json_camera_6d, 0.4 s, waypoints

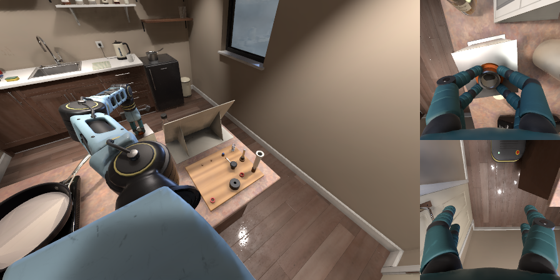R 495 248 169, 0 71 71, -53 -60 60, 112, tips 19 -66 131, 19 66 131, -19 66 131, -19 -66 131. L -391 -59 778, 0 71 71, 48 62 -62, 22, tips 19 19 130, 19 -20 130, -19 -21 130, -19 20 130. Base. Head 58 45. Camera 1580, 0 -71 -71
{"right": {"position": [0.495, 0.248, 0.169], "rotation": [-0.848, 0.373, -0.376, -0.530, -0.600, 0.600], "gripper": 0.112, "thumb": [0.019, -0.066, 0.131], "index": [0.019, 0.066, 0.131], "middle": [-0.019, 0.066, 0.131], "ring": [-0.019, -0.066, 0.131]}, "left": {"position": [-0.391, -0.059, 0.778], "rotation": [0.878, -0.338, 0.340, 0.479, 0.623, -0.618], "gripper": 0.022, "thumb": [0.019, 0.019, 0.130], "index": [0.019, -0.020, 0.130], "middle": [-0.019, -0.021, 0.130], "ring": [-0.019, 0.020, 0.130]}, "base": [0.000, 0.000, 0.000], "head": [1.011, 0.784]}

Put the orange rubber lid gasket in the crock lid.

{"right": {"position": [0.495, 0.248, 0.168], "rotation": [-0.848, 0.374, -0.375, -0.530, -0.600, 0.600], "gripper": 0.112, "thumb": [0.019, -0.066, 0.131], "index": [0.019, 0.066, 0.131], "middle": [-0.019, 0.066, 0.131], "ring": [-0.019, -0.066, 0.131]}, "left": {"position": [-0.392, -0.058, 0.778], "rotation": [0.878, -0.339, 0.338, 0.479, 0.622, -0.619], "gripper": 0.046, "thumb": [0.019, 0.033, 0.131], "index": [0.019, -0.033, 0.131], "middle": [-0.019, -0.032, 0.131], "ring": [-0.019, 0.033, 0.131]}, "base": [0.000, 0.000, -0.001], "head": [1.009, 0.784]}
